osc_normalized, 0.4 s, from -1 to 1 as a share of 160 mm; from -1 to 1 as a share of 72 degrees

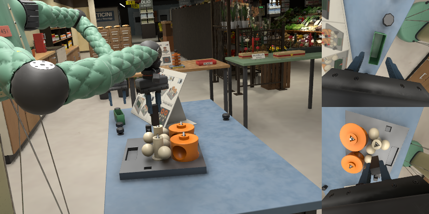R 682 -27 1027, 0 1 -100, -83 -56 -1, 23. L 406 459 930, 0 0 -100, -92 -40 0, 62. Base. Camera 870 -1137 1354, -14 95 -27, 99 12 -8

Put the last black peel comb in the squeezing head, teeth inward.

[-0.091, -0.536, -0.108, -0.006, 0.001, -0.252, 0.99, 0.000, 0.000, 0.000, 0.000, 0.000, 0.000, -0.13, 0.000, 0.000, 0.000]
